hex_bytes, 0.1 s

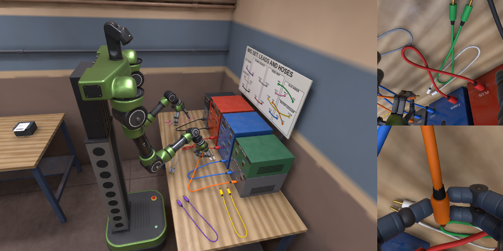R 145 1009 1084, 9 98 19, -89 -1 46, 12, tips 0 -14 129, 12 15 130, -12 15 130. L -11 872 1349, 23 95 -21, 68 0 73, 126, tips 0 75 146, 12 -74 147, -12 -74 147. Base. Camera 1061, 2 56 83, 100 -4 0

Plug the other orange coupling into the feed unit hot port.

7F27C27CB8107EB87EFFF800800800800800800800800800800800800800800800000800800800800800800800800800800800800
